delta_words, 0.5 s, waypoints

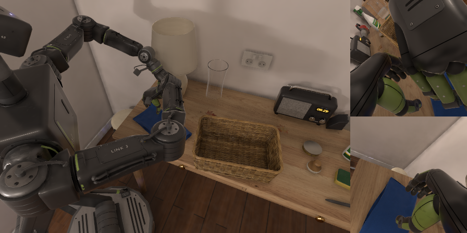R -122 689 693, -4 100 4, -73 -5 68, 52, tips 15 13 124, 21 80 125, 4 80 125, -13 81 122, -28 83 109. L -51 688 766, 4 100 -4, -85 6 53, 52, tips 15 -13 125, 21 -80 125, 4 -80 126, -12 -81 122, -28 -83 109. Camera 863, -2 73 68, 100 3 0

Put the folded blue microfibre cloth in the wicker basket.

R left 1 down 126 near 2 open 1t500499500i500500500l500500500 L left 1 down 126 near 1 cw 1 open 1t500500500i500500500r500500500l500500500
